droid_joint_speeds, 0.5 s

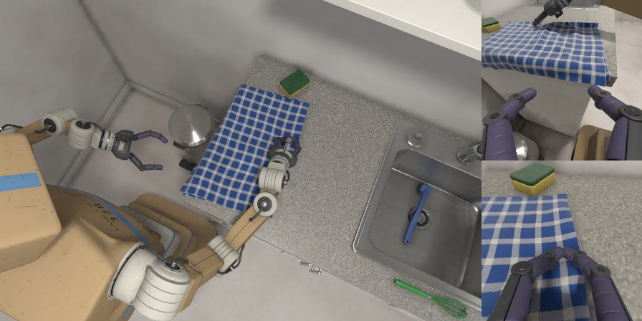R joints 16 11 17 91 -30 -50 107, 573 -387 924, 82 0 -57, 0 -100 0, 0, tips 0 -5 146, 0 6 148. L joints 22 24 -42 122 -51 -32 141, 326 -29 975, 30 -83 -47, -94 -34 0, 72, tips 0 45 146, 0 -44 147. Torso joints 556. Camera 141 -389 1956, 27 12 -96, 43 -90 1

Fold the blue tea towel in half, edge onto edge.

[0.02, 0.06, 0.13, -0.07, -0.16, 0.05, 0.04, 1.00, 0.000, 0.000, 0.000, 0.000, 0.000, 0.000, 0.00, 0.00, 0.00, 0.00, 0.00, 0.00, 0.00, 0.42, 0.000, 0.000, 0.000, 0.000, 0.000, 0.000, 0.000]
